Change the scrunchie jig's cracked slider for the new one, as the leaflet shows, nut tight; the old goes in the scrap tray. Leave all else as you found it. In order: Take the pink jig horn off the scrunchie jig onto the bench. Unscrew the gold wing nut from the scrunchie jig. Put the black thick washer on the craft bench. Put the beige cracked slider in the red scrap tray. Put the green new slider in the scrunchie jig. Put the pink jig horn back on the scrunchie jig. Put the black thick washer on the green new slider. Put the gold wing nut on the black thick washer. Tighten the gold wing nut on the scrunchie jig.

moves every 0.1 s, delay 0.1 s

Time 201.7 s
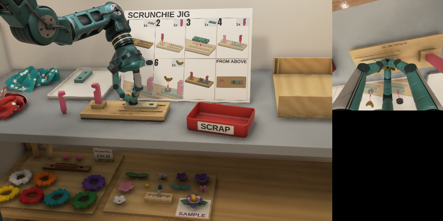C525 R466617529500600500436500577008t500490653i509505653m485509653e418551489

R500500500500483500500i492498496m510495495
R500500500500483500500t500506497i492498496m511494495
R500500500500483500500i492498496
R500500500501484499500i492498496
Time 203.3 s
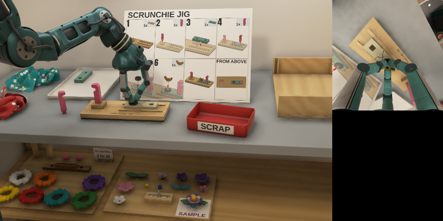C525 R467617530500600500401500485008t500490652i509505652m485508653e410558475

R500500500500483500500t499506497i492499497m511493494
R500500501500484500500t499506497i492499496m511493494
R499500500500485500500t499506497i492499496m511493494
R499500500501486501500t499506497i492499496m511493494
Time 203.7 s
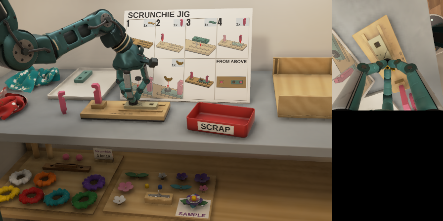C525 R467617530501600500408501460008t500490652i509505653m485508653e409559472

R499500500500489501500t499506497i493499497m511493494
R499500500500492500500t499506497i493499497m511493494
Rt499506497i493499497m511493494
R499499500500499500500t499506497i493499497m511493494
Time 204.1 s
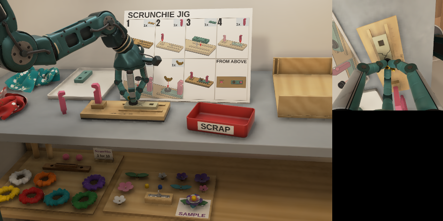C525 R467617530500600500417500444008t500489652i509505652m485508653e409560471

Rt499506497i493499497m511493494
R499499500t499506497i493499497m511493494
R499498500t499506497i493500497m511493494
Rt499506497i493500497m511492494
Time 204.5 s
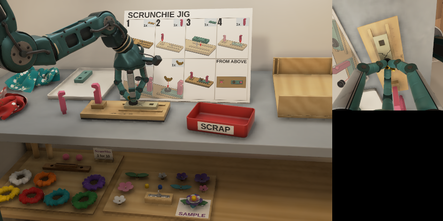C525 R467617530501600500417500444008t500489652i509505652m485508653e409560471

Rt499506497i493500497m511492494
Rt499506497i493500497m511492494
Rt499506497i493500497m511492494
Rt499506497i493500497m511492494
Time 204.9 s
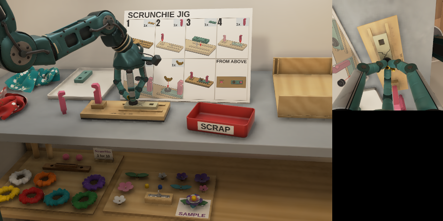C525 R467617530500600500417500444008t500490652i509505652m485508653e408560471

Rt499506497i493500497m511492494
Rt499506498i493500498m511492494
Rt499506498i493500498m511492494
Rt499506497i493500497m511492494
Rt499504498i495500498m509494496
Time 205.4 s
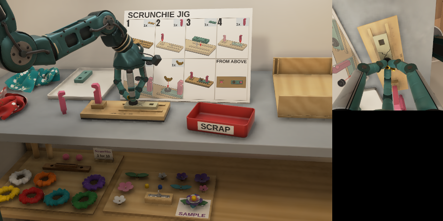C525 R467617530500600500417500444008t500490653i509505653m485508653e409560471

R501497500t499504498i495500498m509494496
R501494500t499504498i495500498m509494495
R500491499t499504498i495500498m509493495
R498489498t499504498i495500498m509493495
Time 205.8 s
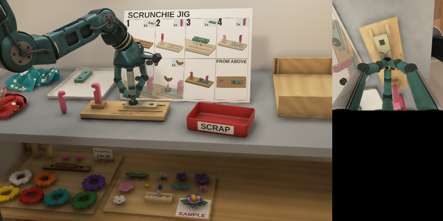C525 R467615530501600500417501444008t500490653i509505653m485509653e409560471

R497492493500501500500t499504498i495500498m509493495
R496496488500502500500i495500498m509493495
R494500483500503500500i495500498m509493495
R493502481500504500500i495500498m509493495
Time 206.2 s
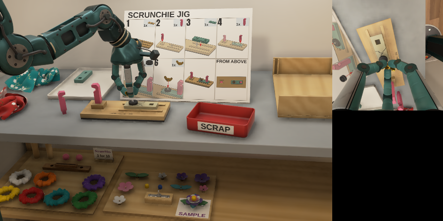C525 R466612526501600500416501445008t500489653i509505653m485509653e407560468

R493504479500504501500i495500498m509493495
R493504479500504500500i495500498m509493495
R493505480499504500500i495500498m509493495
R494507481499503500500i495500498m509493495
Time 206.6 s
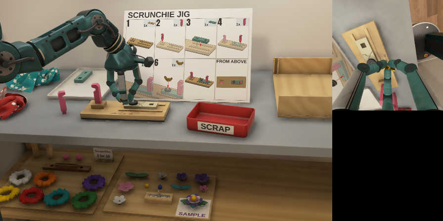C525 R463614517501600500413501451008t500489653i509505653m485509653e402562462

R495509483i495500498m509493495
R496512484i495500498m509493495
R497515486i495500498m509493495
R497517489i495500498m509493495
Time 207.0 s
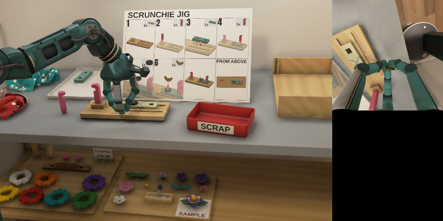C525 R461618510500600500412500452008t500489653i509505653m485509653e397563457

R498516494i495500498m509493495
R499515498i495500498m509493495
R500512499i495500498m509493495
R500508500i495500498m509493495
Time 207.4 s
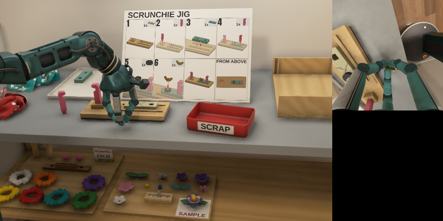C525 R460625507500600500412500452008t500489653i509505653m485509653e395563455

R500504500i495500498m509493495
R500502500i495500498m509493495
Ri495500498m509493495
Ri495500498m509493495
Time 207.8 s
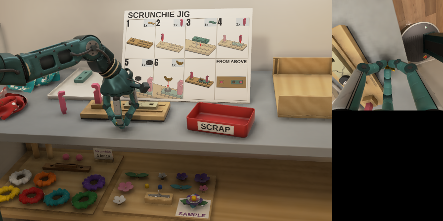C525 R460627507500600500412500452008t500489653i509505653m485509653e395563455

Ri495500498m509493495
R500500500i495500498m509493495
R500502500i495500498m509493495
R500503500i495500498m509493495
R500502500i495500498m509493495
R500502500i495500498m509493495
Ri495500498m509493495
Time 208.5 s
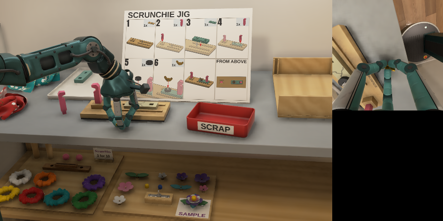C525 R460628507500600500412500452008t500489653i509505653m485509653e395563455

R500501501i495500498m509493495
R500501501i495500498m508493495
R500501500i495500498m508493495
R500501500i495500498m508493495
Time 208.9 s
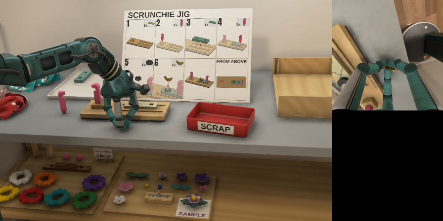C525 R460628507500600500412500452008t500489653i509505653m485509653e396563455

R500501500i495500498m508493496
R500501500i495500498m508493496
Ri495500498m508493496
R500502500t499505498i495500498m509493496
Rt499505498i495500498m509493496
